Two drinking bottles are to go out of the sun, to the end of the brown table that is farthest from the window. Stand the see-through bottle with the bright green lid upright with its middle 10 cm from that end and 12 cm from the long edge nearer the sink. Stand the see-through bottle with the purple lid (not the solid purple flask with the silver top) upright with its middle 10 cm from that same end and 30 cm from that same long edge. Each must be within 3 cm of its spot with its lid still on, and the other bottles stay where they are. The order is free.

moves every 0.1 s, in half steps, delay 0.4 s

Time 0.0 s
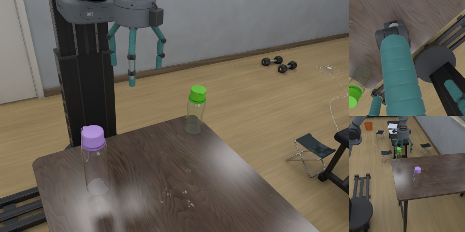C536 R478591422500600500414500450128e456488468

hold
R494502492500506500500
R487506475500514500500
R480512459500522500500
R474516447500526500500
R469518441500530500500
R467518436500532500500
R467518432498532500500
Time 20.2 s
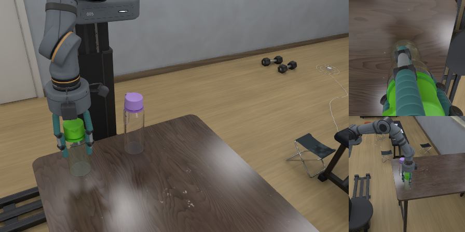C536 R440639397500600500403500524057e439522438

hold
R500488500500500500540
R500468500500500500540
R500448500500500500540
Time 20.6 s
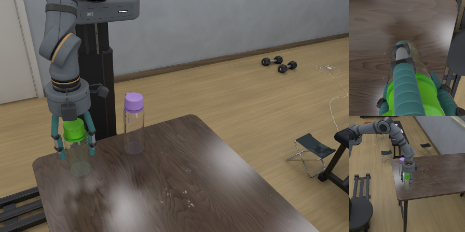C536 R440639397500600500403500524075e439523438

R500432500500500500535
R500422500
R500416500
R500416500
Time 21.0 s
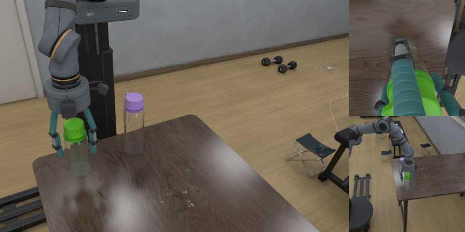C536 R440634397500600500403500524090e439518440

R500426500
R500438500
R502454500
R500470500
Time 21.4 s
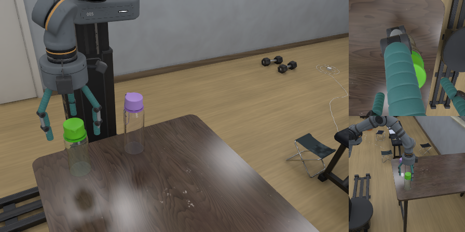C536 R440617397500600499403500524120e439507446

hold
hold
hold
R500500498
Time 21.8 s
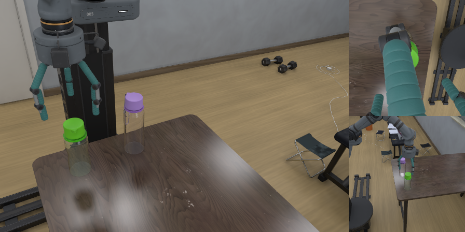C536 R441604397500600499403500524120e438501449

hold
hold
hold
hold
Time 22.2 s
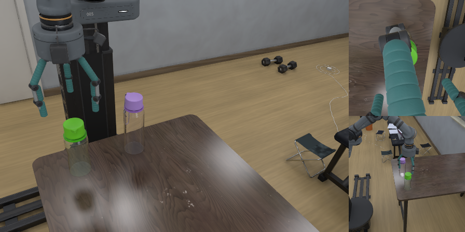C536 R440603397500600500403500524120e438502449

hold
hold
hold
hold
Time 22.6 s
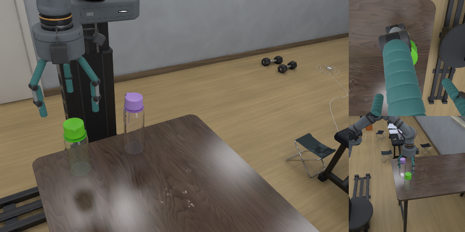C536 R440603397500600500403500524120e438502449

hold
hold
hold
hold
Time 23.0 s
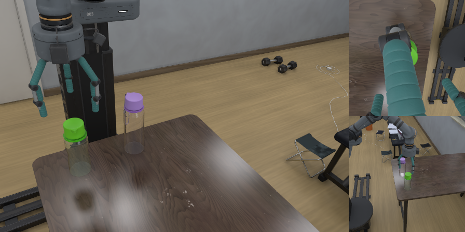C536 R440603397500600500403500524120e438502449

done
